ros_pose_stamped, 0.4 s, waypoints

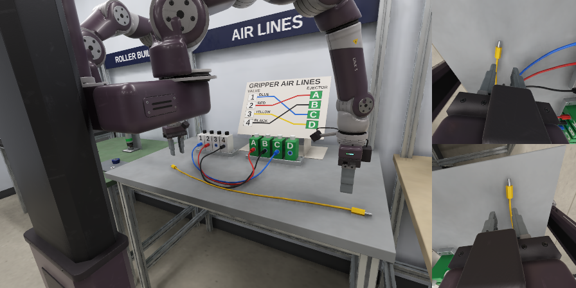R 341 -488 892, 1 1 -100, -100 -2 -1, 35. L 390 185 903, -1 0 -100, 92 -39 -1, 35. Base. Camera -306 -497 1200, 80 53 -28, 53 -84 -8
right_pose: {position: {x: 0.3407, y: -0.4883, z: 0.8922}, orientation: {x: -0.716, y: 0.698, z: -0.001, w: 0.005}}
right_gripper: {position: 0.0345}
left_pose: {position: {x: 0.3903, y: 0.1848, z: 0.9028}, orientation: {x: -0.834, y: -0.552, z: 0.002, w: 0.002}}
left_gripper: {position: 0.0345}
base: {forward: 0.0000, left: 0.0000, turn_left: 0.000}

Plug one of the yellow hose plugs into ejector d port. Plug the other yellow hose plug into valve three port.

right_pose: {position: {x: 0.3294, y: -0.5083, z: 0.8904}, orientation: {x: -0.682, y: 0.732, z: 0.000, w: 0.000}}
left_pose: {position: {x: 0.3733, y: 0.1879, z: 0.8887}, orientation: {x: -0.812, y: -0.584, z: 0.002, w: 0.003}}
base: {forward: -0.0001, left: -0.0001, turn_left: 0.000}
